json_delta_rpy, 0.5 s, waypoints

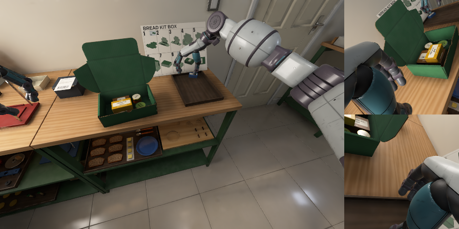R 877 -257 954, -1 1 -100, 46 89 1, 63, tips 21 16 153, 30 99 154, 5 99 154. L 629 360 1057, 13 -11 -98, -76 63 -17, 36, tips 21 -30 153, 30 -87 154, 6 -86 154. Base. Camera 232 -19 1325, 67 -16 -73, -23 -97 0

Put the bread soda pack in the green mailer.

{"right": {"position": {"x": 71.6, "y": -66.6, "z": -27.7}, "rotation": {"roll": -0.8, "pitch": -0.4, "yaw": 13.5}, "grip": 0.54, "thumb": {"thumb_x": 0.0, "thumb_y": -0.9, "thumb_z": 0.0}, "index": {"index_x": 0.0, "index_y": 0.9, "index_z": 0.0}}, "left": {"position": {"x": 0.1, "y": 0.2, "z": 0.1}, "rotation": {"roll": -0.1, "pitch": 0.0, "yaw": 0.0}, "thumb": {"thumb_x": 0.1, "thumb_y": 0.2, "thumb_z": 0.0}, "index": {"index_x": 0.0, "index_y": -0.2, "index_z": 0.0}, "middle": {"middle_x": 0.0, "middle_y": 0.6, "middle_z": -0.1}}, "base": {"forward": -0.1, "left": 0.1, "turn_left": 0.0}}
